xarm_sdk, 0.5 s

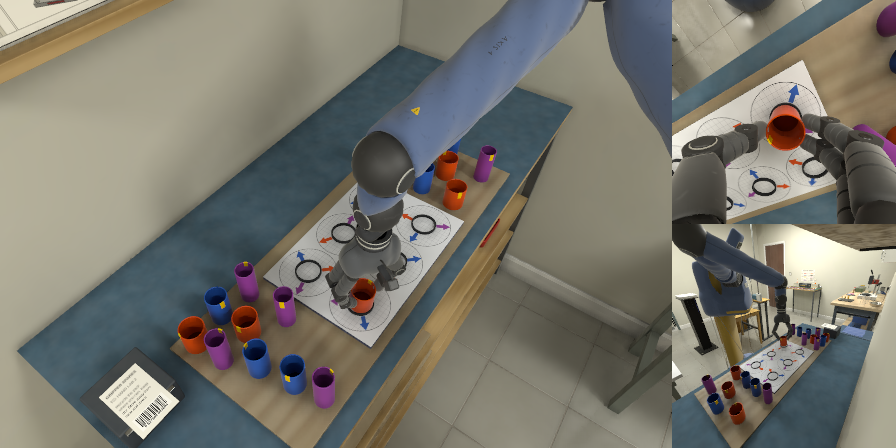R 460 -622 84, 2 -10 -100, 97 24 0, 41, tips 0 -32 176, 15 32 178, -15 31 177. Camera 583 -109 887, -9 -65 -76, -99 13 0
arm.set_servo_cartesian([460.1, -621.6, 84.1, -179.9, 5.7, 103.8])
arm.set_gripper_position(229)
arm.move_thumb(0.0, -32.0, 176.3)
arm.move_index(15.2, 31.8, 177.8)
arm.move_middle(-15.2, 31.2, 177.4)

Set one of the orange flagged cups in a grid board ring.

arm.set_servo_cartesian([462.6, -629.6, 79.1, -180.4, -0.2, 103.5])
arm.set_gripper_position(147)
arm.move_thumb(0.0, -23.6, 174.4)
arm.move_index(15.2, 25.4, 176.1)
arm.move_middle(-15.2, 25.9, 176.1)
